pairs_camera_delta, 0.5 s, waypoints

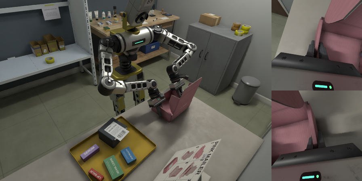R 167 151 1107, 35 91 21, -73 41 -55, 9. L 325 46 1214, 36 91 18, -73 40 -55, 15. Base. Camera 1684, 4 -78 -62

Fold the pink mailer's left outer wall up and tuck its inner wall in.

R: position x=+0 y=+5 z=+5 rotation rx=-0.3 ry=+0.4 rz=-0.7 grip=-2 | L: position x=+2 y=+9 z=+11 rotation rx=+0.2 ry=-1.0 rz=+0.5 grip=-8 | base forward=+0 left=+0 turn_left=+0.0
